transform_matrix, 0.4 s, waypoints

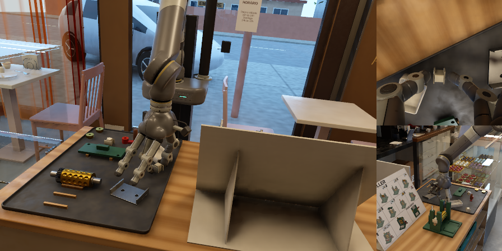R 604 92 32, 0 0 -100, 87 -49 0, 33, tips 0 -29 176, 30 124 157, 0 27 178, -30 125 157. Base. Camera 1291 245 464, -91 -10 -39, -14 99 9
matrix: 0.486 0.874 0.003 0.604 0.874 -0.486 0.002 0.092 0.003 0.001 -1.000 0.032; gripper: 0.033; thumb: 0.000 -0.029 0.176; index: 0.030 0.124 0.157; middle: 0.000 0.027 0.178; ring: -0.030 0.125 0.157
base: 0.000 0.000 0.000

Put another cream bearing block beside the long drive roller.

matrix: 0.486 0.874 0.005 0.604 0.874 -0.486 0.003 0.092 0.005 0.003 -1.000 0.033; gripper: 0.024; thumb: 0.000 -0.024 0.176; index: 0.030 0.124 0.158; middle: 0.000 0.022 0.178; ring: -0.030 0.124 0.157
base: 0.000 0.000 0.001
